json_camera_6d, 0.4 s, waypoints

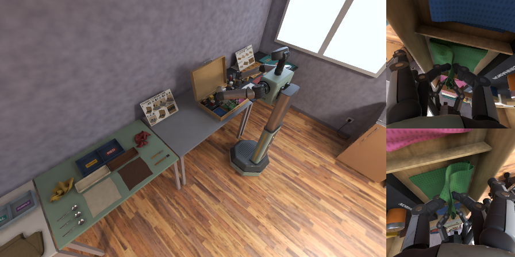R 514 -354 2322, -20 91 37, 65 40 -64, 0, tips 0 -10 143, 23 78 145, 0 7 145, -23 78 145. L 438 -302 2277, 48 44 76, -65 -40 64, 0, tips 0 11 143, 23 -89 140, 0 -6 143, -23 -78 145. Base. Camera 1618, -1 -65 -76
{"right": {"position": [0.514, -0.354, 2.322], "rotation": [0.732, -0.117, 0.672, 0.653, 0.403, -0.641], "gripper": 0.000, "thumb": [0.000, -0.010, 0.143], "index": [0.023, 0.078, 0.145], "middle": [0.000, 0.007, 0.145], "ring": [-0.023, 0.078, 0.145]}, "left": {"position": [0.438, -0.302, 2.277], "rotation": [-0.591, 0.801, -0.095, -0.652, -0.404, 0.642], "gripper": 0.000, "thumb": [0.000, 0.011, 0.143], "index": [0.023, -0.089, 0.140], "middle": [0.000, -0.006, 0.143], "ring": [-0.023, -0.078, 0.145]}, "base": [0.000, 0.000, 0.000]}

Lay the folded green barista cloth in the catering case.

{"right": {"position": [0.499, -0.359, 2.341], "rotation": [0.743, -0.112, 0.659, 0.646, 0.375, -0.665], "gripper": 0.000, "thumb": [0.000, 0.007, 0.134], "index": [0.023, 0.078, 0.145], "middle": [0.000, -0.019, 0.130], "ring": [-0.023, 0.078, 0.145]}, "left": {"position": [0.423, -0.306, 2.296], "rotation": [-0.579, 0.809, -0.106, -0.644, -0.374, 0.668], "gripper": 0.000, "thumb": [0.000, -0.004, 0.136], "index": [0.023, -0.089, 0.140], "middle": [0.000, 0.017, 0.130], "ring": [-0.023, -0.078, 0.145]}, "base": [0.000, 0.000, 0.000]}
